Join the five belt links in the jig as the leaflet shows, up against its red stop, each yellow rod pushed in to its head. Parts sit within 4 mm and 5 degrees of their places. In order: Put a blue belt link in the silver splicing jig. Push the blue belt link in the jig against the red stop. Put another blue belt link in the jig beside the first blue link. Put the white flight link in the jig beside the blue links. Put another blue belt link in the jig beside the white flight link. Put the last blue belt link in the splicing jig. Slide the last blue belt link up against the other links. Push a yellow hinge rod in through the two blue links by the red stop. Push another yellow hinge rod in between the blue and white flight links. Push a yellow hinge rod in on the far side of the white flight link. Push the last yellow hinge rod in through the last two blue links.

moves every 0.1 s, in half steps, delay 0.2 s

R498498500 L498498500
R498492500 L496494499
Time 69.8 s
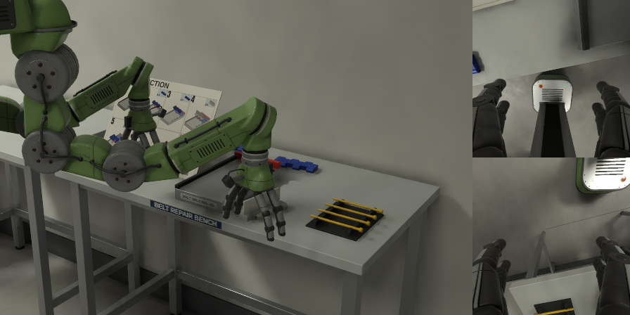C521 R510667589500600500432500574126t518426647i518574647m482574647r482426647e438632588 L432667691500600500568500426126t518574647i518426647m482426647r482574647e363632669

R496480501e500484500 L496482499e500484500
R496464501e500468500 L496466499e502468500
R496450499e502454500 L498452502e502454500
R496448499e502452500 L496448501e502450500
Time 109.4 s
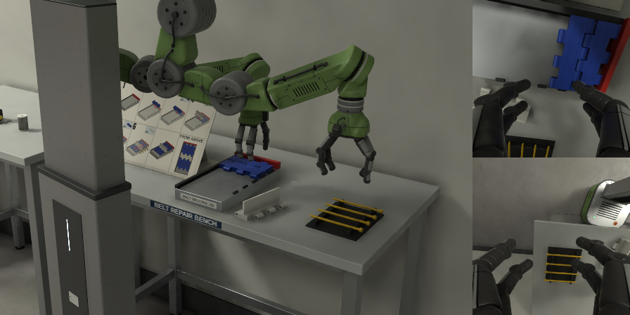C521 R565642607500600500411500546087t518441647i518544646m482538646r482463647e497603637 L512668710500600500544500590060t518538647i518462647m482455647r482559647e435610716

B485476450
B484474448
B486478458
B492488475
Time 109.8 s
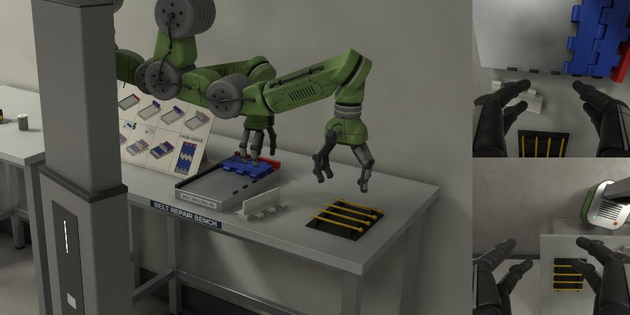C521 R560641587500600499416500554087t518441647i518544646m482538646r482463647e496603622 L517668695500600500552500585060t518538647i518462647m482455647r482559647e441610707

hold
hold
hold
hold
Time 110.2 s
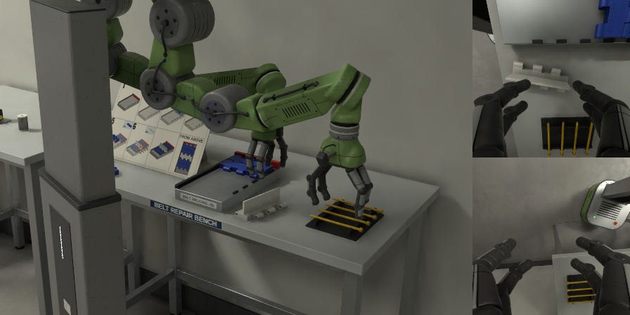C521 R554643564500600501421499561087t518441647i518544646m482538646r482463647e493603609 L521668676500600502559499580060t518538647i518462647m482455647r482559647e446610698

hold
hold
hold
hold
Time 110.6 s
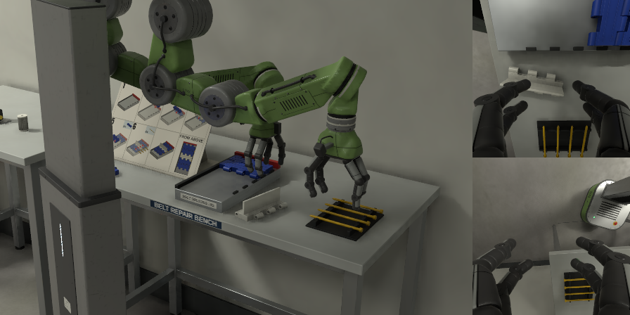C521 R554641570500600499421500561087t518441647i518544646m482538646r482463647e493603610 L521668681500600500559500581060t518538647i518462647m482455647r482559647e446610698

hold
hold
L496498501500490500500t500496500i500504500m500503500r500498500
L497498493500482500500t500491500i500509500m500509500r500492500
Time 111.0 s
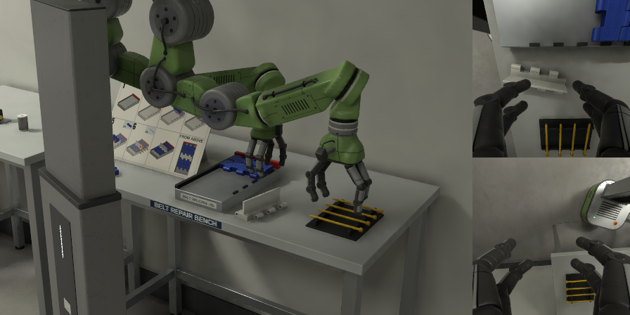C521 R554642568500600500421500561087t518441647i518544646m482538646r482463647e493603609 L521668679500600501559499581060t518538647i518462647m482455647r482559647e446610698

L498500489500480500500t500488500i500512500m500512500r500489500
L498502491500480500500t500489500i500512500m500512500r500489500
L497502495500482500500i500506500m500512500r500489500
L496502499500482498500i500504500m500511500r500489500
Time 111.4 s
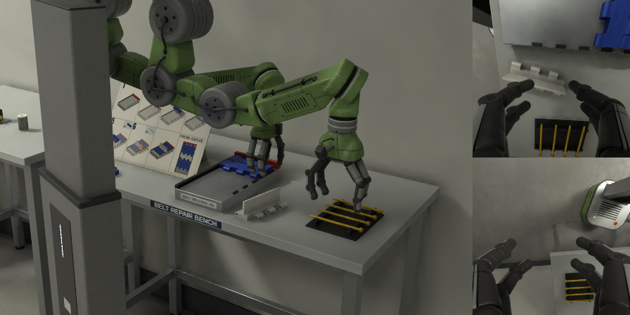C521 R554642568500600500421500561087t518441647i518544646m482538646r482463647e493603609 L521668679500600500551500586045t518530647i518469647m482462647r482553647e446611698

L496502499500482498500m500505500r500488500
L494504499500480500500m500505500r500488500
L495504495500478500500r500488500
L497504493500474500500r500488500
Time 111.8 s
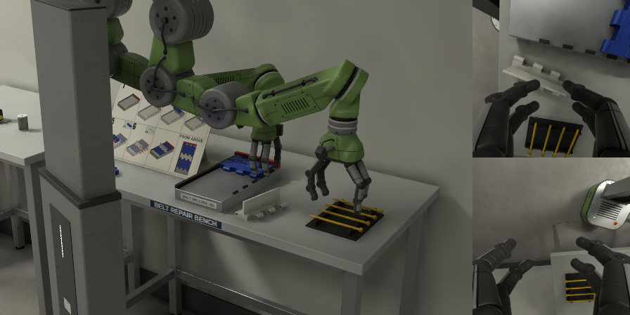C521 R554642568500600500421500561087t518441647i518544646m482538646r482463647e493603609 L521668678501600501540499592032t518524647i518476647m482474647r482542647e446612697

L497504493498470500500t500497499i500504499m500503499r500498499
L495504493498468500500t500500499i500500499m500501500r500493500
L495504493500466500500m500499500
R496498501 L495504493500466500500t500501500i500498500m500499500r500495500
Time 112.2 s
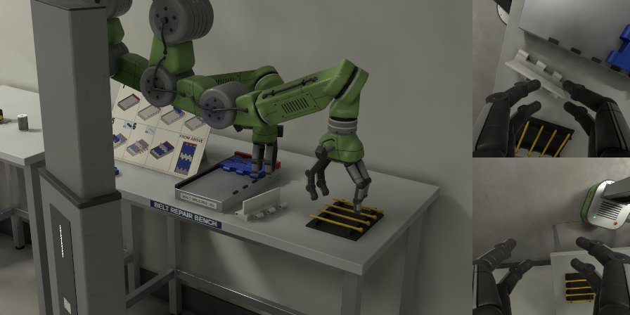C521 R554642568500600500421500561087t518441647i518544646m482538646r482463647e493603609 L520670676500600500520500598030t518523647i518477647m482477647r482527647e446613697

L497502493500468498500m500499500
L495504493500468498500
L495504493500470500500
L497504493498470500500
